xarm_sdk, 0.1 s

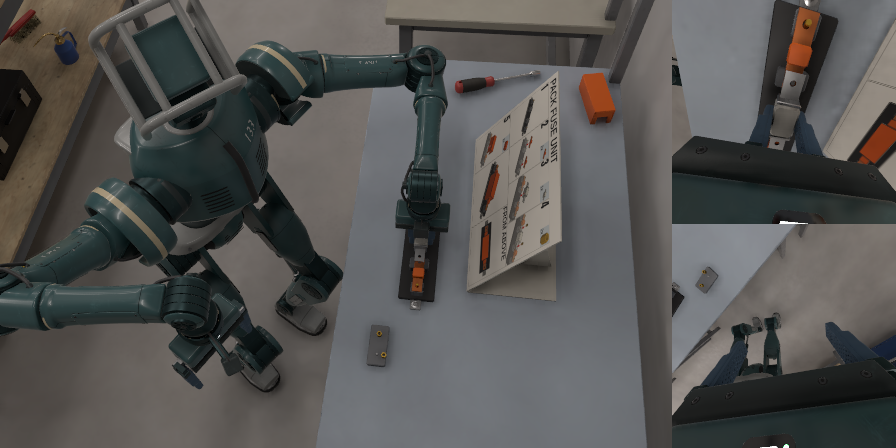R 374 -298 333, 0 0 -100, 0 -100 0, 110. L 435 205 59, 0 0 -100, 87 50 0, 29. Base. Camera 829 -428 1392, -37 35 -86, 78 62 -8
right.set_servo_cartesian([373.8, -297.7, 332.8, -179.8, 0.1, 0.1])
right.set_gripper_position(850)
left.set_servo_cartesian([435.2, 204.6, 59.5, 180.0, 0.0, 120.0])
left.set_gripper_position(226)
base.move(0.0, 0.0, 0.0)

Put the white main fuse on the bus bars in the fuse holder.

right.set_servo_cartesian([373.4, -297.2, 333.1, -179.9, 0.0, 0.1])
left.set_servo_cartesian([434.6, 203.9, 51.5, 179.9, 0.2, 120.0])
left.set_gripper_position(2)
